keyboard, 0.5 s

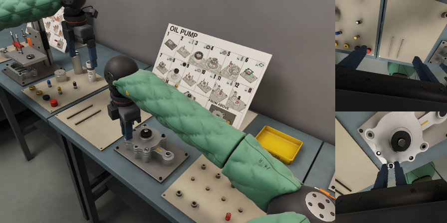R -109 533 580, 0 100 0, 53 0 -85, 17. L -282 405 818, -1 100 0, 77 0 -64, 110. Base. Camera 1388, 2 61 79, 100 -3 0

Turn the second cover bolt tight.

R> q33
